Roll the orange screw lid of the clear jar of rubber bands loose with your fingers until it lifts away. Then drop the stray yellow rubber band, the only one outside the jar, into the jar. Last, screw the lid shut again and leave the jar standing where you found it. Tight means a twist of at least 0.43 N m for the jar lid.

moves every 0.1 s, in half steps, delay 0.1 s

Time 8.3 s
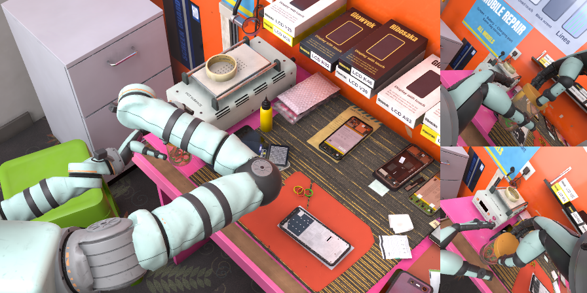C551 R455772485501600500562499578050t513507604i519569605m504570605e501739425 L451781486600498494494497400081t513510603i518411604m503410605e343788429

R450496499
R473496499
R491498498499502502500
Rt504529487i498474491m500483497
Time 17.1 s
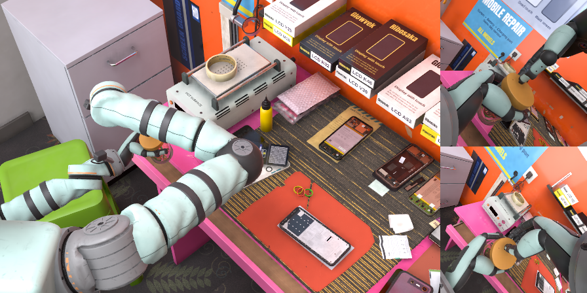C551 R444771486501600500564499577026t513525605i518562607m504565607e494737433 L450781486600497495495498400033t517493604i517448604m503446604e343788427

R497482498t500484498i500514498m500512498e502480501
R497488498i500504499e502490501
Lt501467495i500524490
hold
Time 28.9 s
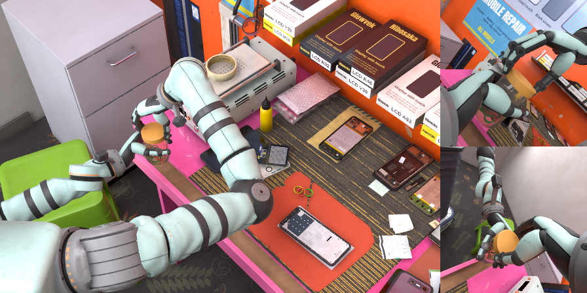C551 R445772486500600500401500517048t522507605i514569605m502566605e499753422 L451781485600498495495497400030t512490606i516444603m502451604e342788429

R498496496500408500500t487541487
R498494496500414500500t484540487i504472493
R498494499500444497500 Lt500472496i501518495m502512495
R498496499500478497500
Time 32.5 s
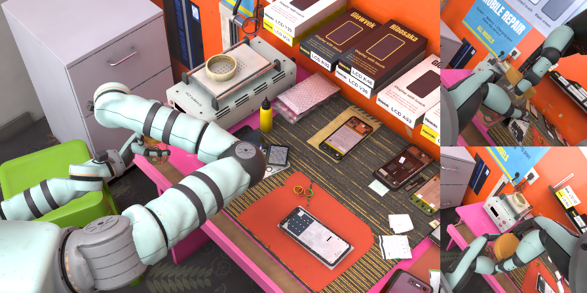C551 R445772486500600501562500579072t513497604i518582605m503581605e496737432 L451781485600498494494497400031t512491606i517444604m503451605e342788429

R496496495 Li500518495m501510496
R496496489497500500500
hold
hold
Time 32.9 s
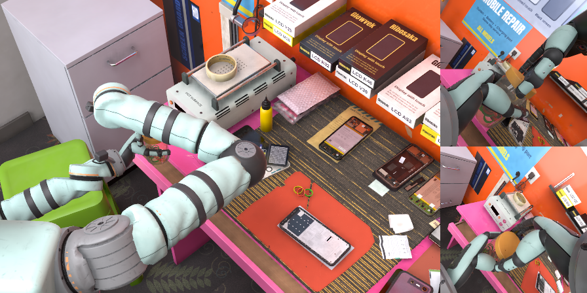C551 R445772485500600499561501579072t513497604i518582605m503581605e496737432 L451781485600498494494497400031t512491606i517444604m503451605e342787429

hold
Rt500505500i500497500m500497500
Rt500507500i500495500m500495500
Ri500495500m500495500
Rt500506500i500495500m500495500
Rt500506500i500495500m500495500
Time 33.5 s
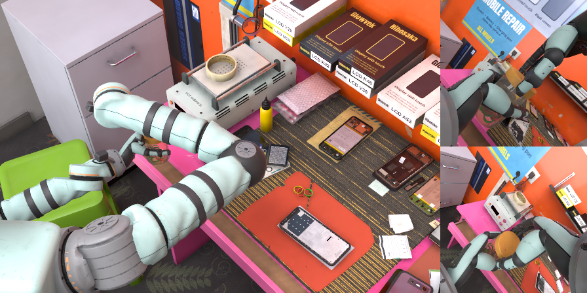C551 R445772485500600499561501579062t513503604i518577605m503577605e496736432 L451781485600498494494497400031t512491606i517444604m503451605e343787429

Rt500506500i500495500m500495500
Rt500501500i500495500m500495500
Ri500499500m500498500
Rt501516499i500491500m500496500
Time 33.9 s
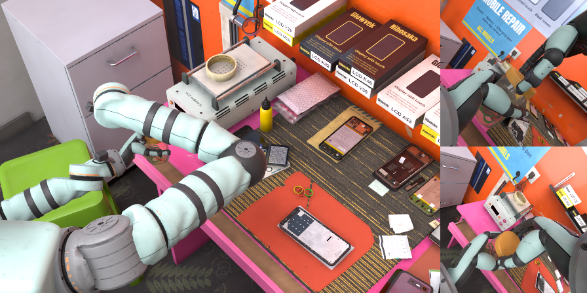C551 R445772485500600499561501579054t513506604i518572605m504572605e496736432 L452781485600498494494497400031t512491606i517444604m503451605e343787429

Rt502532494i499481498m500491499
Rt503543488i499474495m500487498 Lt502471496i500517495m501509496
Rt503541488i499474495m500486497
Rt503541487i499472494m501484497
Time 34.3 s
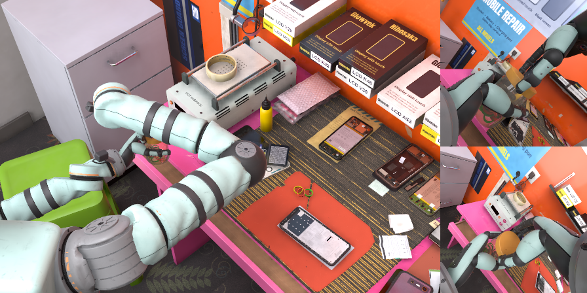C551 R445772485500600499561501579050t513509604i518571605m503571605e496737432 L452781485600498494494497400030t512490606i517444604m503451605e343787429

hold
hold
R497498498500456500500
R497498498500414500500
R501496496500400500500
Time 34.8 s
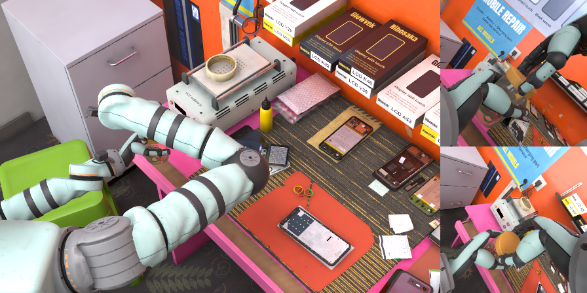C551 R444772485500600498542502591049t513509605i518571605m503571605e497740429 L451781485600498494494497400029t513489606i517444603m503450605e343787429

R502496497502396501500
R498498499502396501500e521536450
R498498499502396501500
R499498502500396503500e496528489
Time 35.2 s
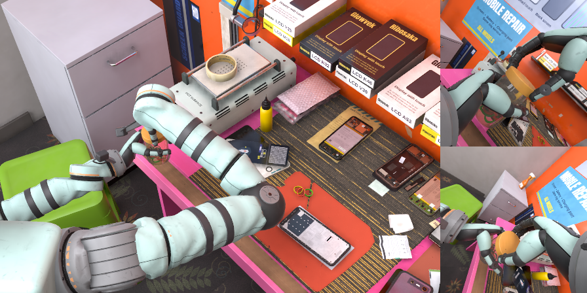C551 R445771485501600499467501594049t514509605i518571605m503571605e504749417 L452781485600498494494497400029t513489606i517444603m504450605e343787429

R500498500499398502500
R498498499499398502500e474514531
R498496499499396502500
R497496500502396501500
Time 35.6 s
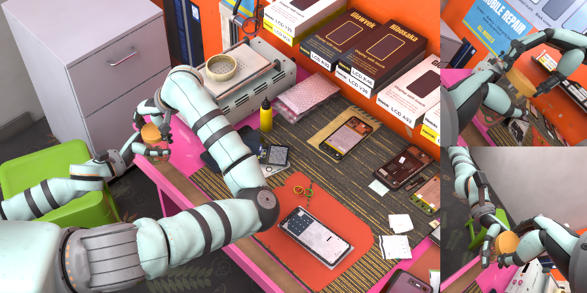C551 R445771485500600499410501544049t514509605i518571605m503571605e501753418 L452781485600498494494497400029t513489606i517444603m504450605e343787429

R497498500502398501500
R497498500500396500500e453474567
R497496500498404499500
R497496500500440500500 Lt500472496i500516496m500508497
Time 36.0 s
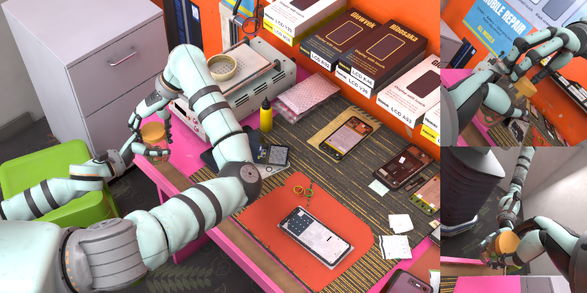C551 R445771485499600499405499469049t515509605i518571605m503571605e493749430 L451781485600498494494497400029t513489606i517444603m504450605e343787429

R498496499500478500500t500541487
hold
hold
Rt499532492i499479497m501488498
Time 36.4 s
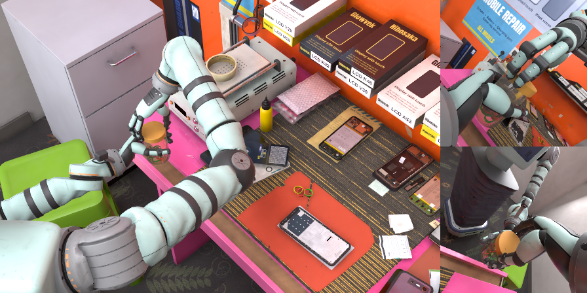C551 R445771485499600499412499452049t514509605i518571605m503571605e490746434 L451781485600498494494497400029t512489606i517443604m503450605e342788429

Rt499511499i500493500m500496500
Rt500499500i500501500m500501500
Rt500499500i500501500m500501500
Rt500498500i500501500m500501500
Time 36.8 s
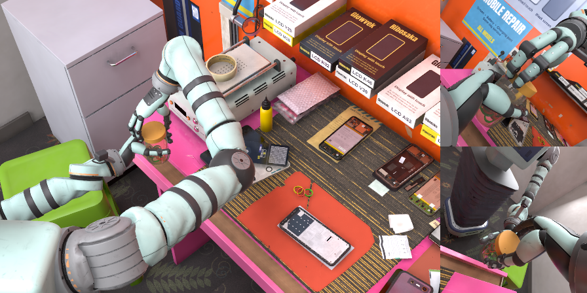C551 R445771485499600499412499453053t515507605i519573605m503573606e490746435 L451781485600498494494497400029t512489606i517443604m503450605e342788429

Rt499498500i500501500m500502500
Rt499494499i499505500m500505500 Li500518495
Rt499489499i499511499m500510499
R497496498t499491500i499510500m500510500
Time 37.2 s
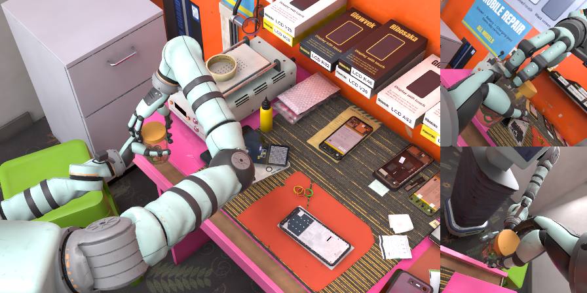C551 R445771485500600499412499452061t514503604i518577606m503577606e490746435 L452781485600498494494497400029t511489606i518444604m503450605e342788429

Rt499495500i500505500m500505500
Rt499499500i500499500m500499500
Rt499501500i500496500m500498500
R497498498501506498500i500498500
R498498496501538498500
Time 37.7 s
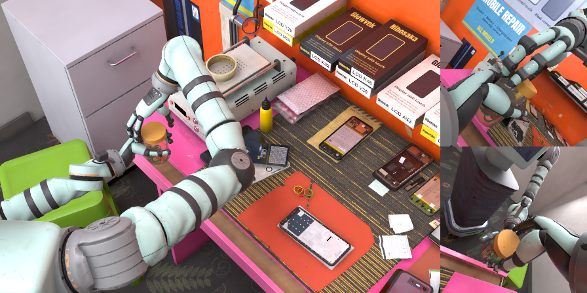C551 R445771485500600499412499452073t513496604i518582605m503582605e490746435 L452781485600498494494497400029t511489606i518444604m503450605e342788429

R498496496500572500500
R500496497500586500500e532534452 Lt503472496
R500496497500590500500
R498498499500590500500
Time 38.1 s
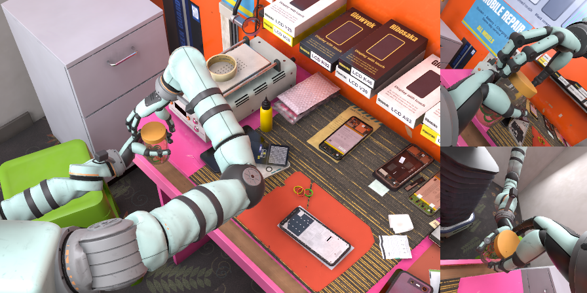C551 R445771485500600499400500496072t513497604i518582606m503582605e496751427 L452781485600498494494497400029t511489606i518444604m503450605e342788429

R498496499501590498500e528510454
R497496498503590500500
R497498498502590501500
R497498498500588500500e514488485
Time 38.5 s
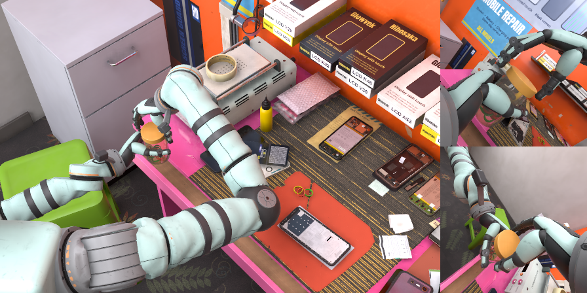C551 R445771485501600499420501560072t513497604i518582606m503582605e502752417 L451781485600498494494497400029t511489606i518444604m503450605e342788429

R497496498500588500500
R497496498501590498500e498482516
R497496498501584498500
R498496499502552501500
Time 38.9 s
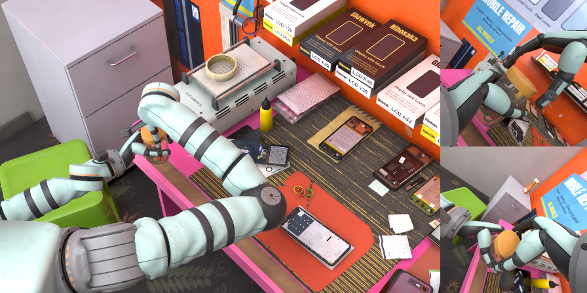C551 R445772485500600499476501597072t513497604i518582606m503582605e504748416 L452781485600498494494497400029t511489606i518444604m503450605e342788429

R498496499
R497496498500502500500 Lt504472496m501508497
hold
hold
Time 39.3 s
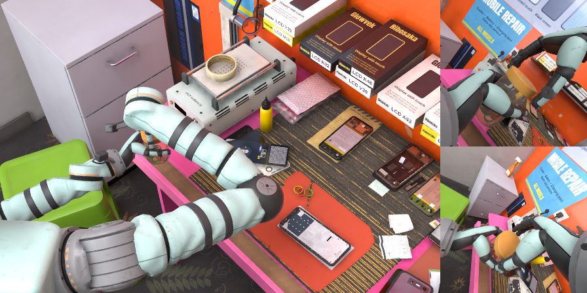C551 R445771485500600500499500600072t513497604i518582606m503582605e503746419 L452781485600498494494497400029t512489606i518444604m503450605e342788429

hold
hold
Rt500506500i500496500m500495500
hold
Rt500506500i500496500m500495500
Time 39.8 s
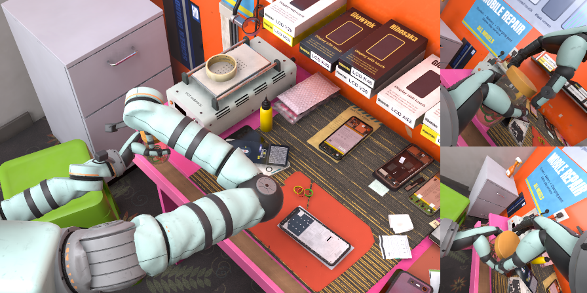C551 R445771485500600499499501600070t513498604i518581606m503581605e503747419 L451781485600498494494497400029t513489606i518444604m504450605e342788429

Rt500506500i500496500m500495500
Rt500506500i500496500m500495500
Rt500502500i500496500m500495500
Rt500500501i500496500m500495500
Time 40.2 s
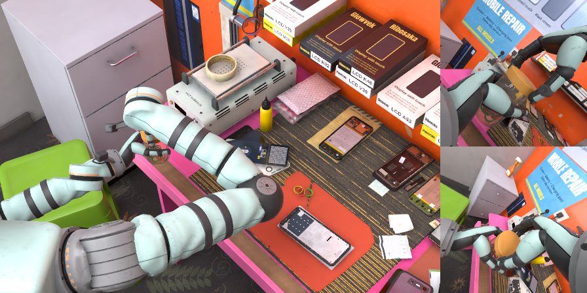C551 R445771485500600499499501600057t513505604i518575606m504574605e503747419 L451781485600498494494497400029t513489606i518444604m504450605e342788429

Rt500499500i500496500m500495500
Ri500496500m500498500
Rt500499500i500496500m500501500
Rt500507500m500497499
Rt501524498i500487498m500492498
Rt503538492i499477495m500486497
Rt503540490i499474494m500486497
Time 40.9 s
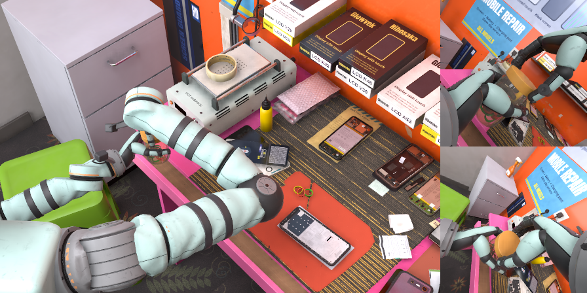C551 R445772485500600499499501600051t513506605i518570605m503569605e503747419 L451781485600498494494497400029t513489606i518444604m504450605e342788429

Rt504541488i499472493m501484496
R500496497500480500500
R500496497500444500500
R500496497501418498500e507522475
R500496497501412498500
